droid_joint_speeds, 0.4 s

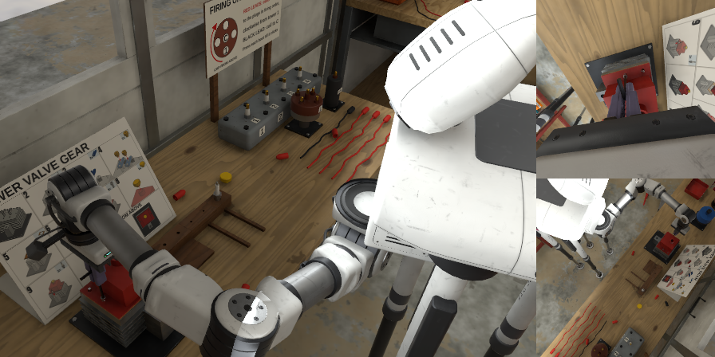R joints -73 106 83 98 73 94 -98, 709 184 190, 0 0 -100, 94 -33 0, 4. Torso joints 642. Base. Camera 256 667 957, 20 -74 -64, -95 -30 5

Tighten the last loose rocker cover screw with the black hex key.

[0.02, -0.14, -0.12, 0.01, 0.13, 0.14, 2.03, 1.00, 0.000, 0.000, 0.000, 0.000]
